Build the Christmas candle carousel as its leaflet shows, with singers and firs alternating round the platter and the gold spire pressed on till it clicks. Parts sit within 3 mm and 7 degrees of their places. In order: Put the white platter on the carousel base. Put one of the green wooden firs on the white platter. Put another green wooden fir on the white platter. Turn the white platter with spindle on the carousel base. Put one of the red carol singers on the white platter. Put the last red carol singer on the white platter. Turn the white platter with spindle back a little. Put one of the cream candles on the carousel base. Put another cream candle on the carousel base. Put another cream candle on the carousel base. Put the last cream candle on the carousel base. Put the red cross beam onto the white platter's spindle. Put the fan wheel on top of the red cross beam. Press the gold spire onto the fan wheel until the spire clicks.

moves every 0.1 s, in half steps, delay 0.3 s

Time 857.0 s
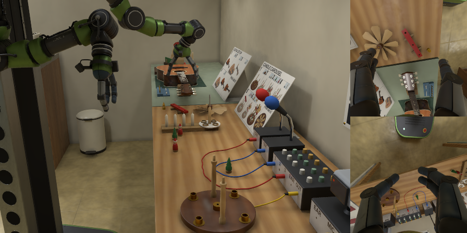C518 R445575515503599513505487599039t500471646i512528647m488528647e362539523 L508592703500600500402500521126t500575645i512426647m488426647e451520659

R472464477489486503500
hold
hold
R497498498498500499500
hold
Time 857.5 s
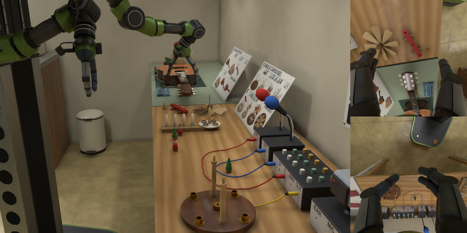C518 R435563507500600502488498599039t500471646i512528647m488528647e352537523 L508592703500600500402500521126t500575645i512426647m488426647e451520659

hold
B501500502
B506499511
B515498528
B524498545
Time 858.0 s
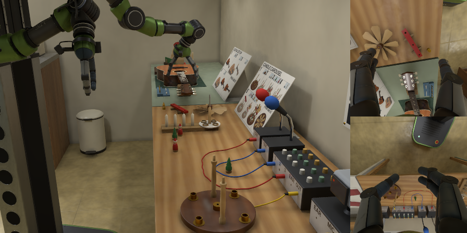C518 R435562506500600500487500599039t500471646i512528647m488528647e351536523 L508592703500600500402500521126t500575645i512426647m488426647e451520659

R506502497 B530498556
B533498560
B532498558
B526498550
B518499535
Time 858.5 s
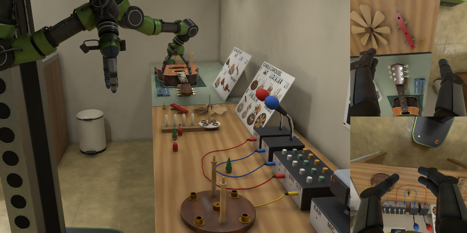C518 R455562514500600500473500596039t500471646i512528647m488528647e368536519 L499592719500600500400500507126t500575645i512426647m488426647e450520666

B508500517
hold
hold
hold
hold
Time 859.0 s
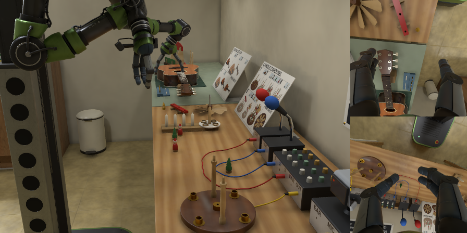C518 R474562524499600500460500592039t500471646i512528647m488528647e389536517 L490593733500600499400500493126t500575645i512426647m488426647e447520674

hold
hold
hold
hold
hold
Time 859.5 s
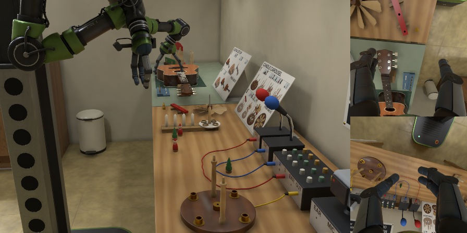C518 R474562523499600500460500592039t500471646i512528647m488528647e389536517 L490592733500600500400500494126t500575645i512426647m488426647e447520675

hold
hold
L501498498
hold
R497504498 L497502498
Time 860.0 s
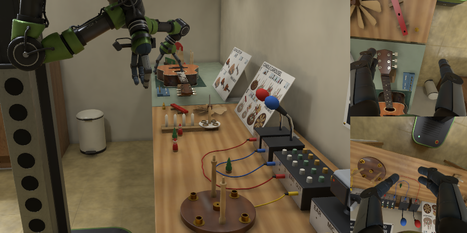C518 R473562523500600500460500592039t500471646i512528647m488528647e389536517 L490592733500600500400500493126t500575645i512426647m488426647e447520674

R497514498e500516500 L497512498e500516500
R497530498e502532501 L495528497e500530500
R497546496e502546501 L497544496e502544501
R499558497e500550500 L499556497e503548502
R499564497e498552499 L501562498e505550503
